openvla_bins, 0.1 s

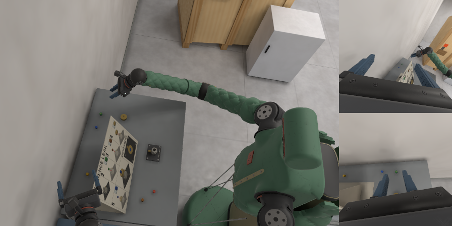R -324 -111 1572, -77 39 51, -8 -85 52, 38. L -330 237 991, -40 -66 64, 92 -27 30, 110. Camera 2388, 13 -51 -85

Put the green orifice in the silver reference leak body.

114 139 140 128 137 129 88 128 128 128 128 128 128 255
